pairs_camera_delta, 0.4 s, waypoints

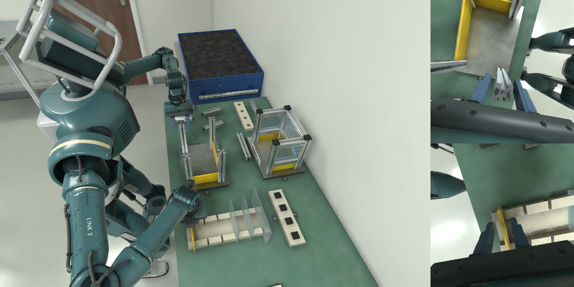R -87 276 845, -2 58 81, 98 -15 13, 32. L -142 -63 1015, 5 84 55, -98 15 -14, 43. Base. Camera 857, 0 -69 -73

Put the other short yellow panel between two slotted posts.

R: position x=+0 y=+0 z=+0 rotation rx=+0.0 ry=+0.1 rz=+0.0 grip=-32 | L: position x=+0 y=+0 z=+0 rotation rx=+0.1 ry=-0.2 rz=+0.0 | base forward=-1 left=+0 turn_left=+0.0
